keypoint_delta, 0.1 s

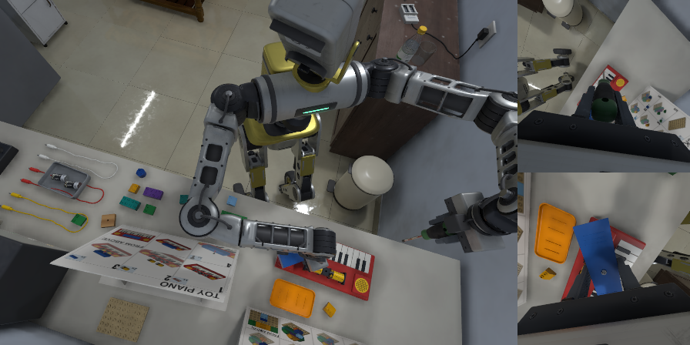R 185 823 93, 0 100 1, -32 -1 95, 45. L 457 584 116, 0 100 1, 9 1 -100, 32. Base. Camera 937, 5 92 40, 100 -6 0

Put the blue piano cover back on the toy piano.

R544500473479499505523501491 L500500500499500510501501490 B500500500
